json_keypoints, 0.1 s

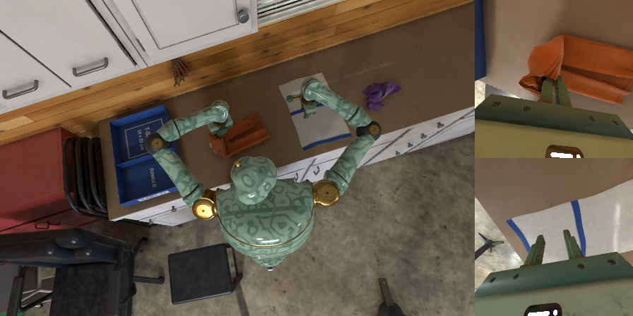R 512 -247 133, 1 0 -100, 99 12 1, 38. L 450 177 129, -5 16 -99, 34 -92 -17, 7. Base. Camera -69 7 1246, 32 8 -94, -7 -99 -11
{"right": {"points": [511.0, -247.0, 253.3, 483.9, -250.8, 133.0, 541.0, -243.7, 133.6]}, "left": {"points": [456.9, 158.3, 247.2, 455.0, 165.1, 126.7, 446.0, 189.7, 131.2]}, "base": [0.0, 0.0, 0.000]}

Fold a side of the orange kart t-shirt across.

{"right": {"points": [510.9, -247.2, 253.2, 484.0, -250.9, 132.8, 541.1, -243.8, 133.6]}, "left": {"points": [472.4, 119.7, 246.5, 466.8, 135.1, 126.9, 457.7, 159.6, 133.5]}}
